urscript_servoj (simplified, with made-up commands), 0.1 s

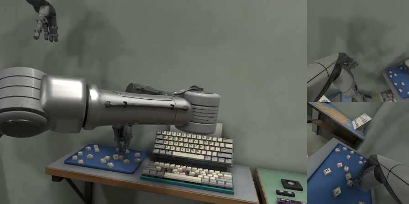R joints 50 75 -49 103 106 -58 -36, 623 -344 42, 0 0 -100, 40 92 0, 0, tips 17 43 134, 18 56 136, 7 47 79, -11 44 70. L joints 120 35 -64 74 -97 99 -116, 583 -67 442, 0 0 -100, -100 0 0, 104, tips 9 10 133, 25 -112 135, 6 -113 135, -11 -113 131. Torso joints 670. Base. Camera -398 -496 407, 98 4 -17, 5 -100 6
right: servoj([0.8798, 1.3152, -0.8578, 1.7951, 1.8548, -1.0037, -0.6277])
right: rq_move(255)
right: set_thumb([0.017, 0.043, 0.134])
right: set_index([0.018, 0.056, 0.136])
right: set_middle([0.007, 0.047, 0.079])
right: set_ring([-0.011, 0.044, 0.070])
left: servoj([2.0874, 0.6164, -1.1215, 1.2894, -1.6861, 1.7196, -2.0264])
left: rq_move(0)
left: set_thumb([0.009, 0.010, 0.133])
left: set_index([0.025, -0.112, 0.135])
left: set_middle([0.006, -0.113, 0.135])
left: set_ring([-0.011, -0.113, 0.131])
set_torso([0.670])
set_base([0.000, 0.000, 0.0000])

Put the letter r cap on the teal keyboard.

right: servoj([0.8624, 1.3246, -0.8587, 1.8149, 1.8484, -0.9875, -0.6237])
right: set_thumb([0.017, 0.046, 0.133])
right: set_index([0.018, 0.053, 0.135])
right: set_middle([0.007, 0.047, 0.076])
right: set_ring([-0.011, 0.044, 0.069])
set_base([0.000, 0.000, -0.0001])
